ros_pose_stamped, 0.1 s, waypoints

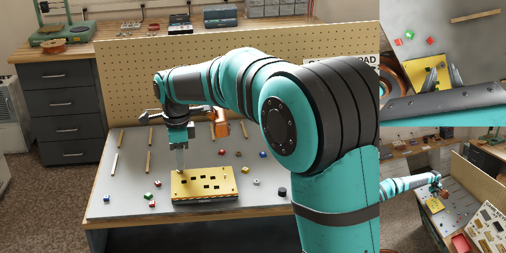R 806 -28 809, 0 0 -100, 94 -34 0, 30. Base. Camera -30 287 1412, 81 -34 -49, -42 -91 -6
pose: {position: {x: 0.8058, y: -0.0280, z: 0.8085}, orientation: {x: 0.819, y: 0.573, z: 0.002, w: 0.000}}
gripper: {position: 0.0300}
base: {forward: 0.0000, left: 0.0000, turn_left: 0.000}

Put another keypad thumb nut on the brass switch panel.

pose: {position: {x: 0.8070, y: -0.0396, z: 0.8085}, orientation: {x: 0.700, y: 0.714, z: 0.002, w: 0.000}}
base: {forward: -0.0004, left: -0.0003, turn_left: 0.000}
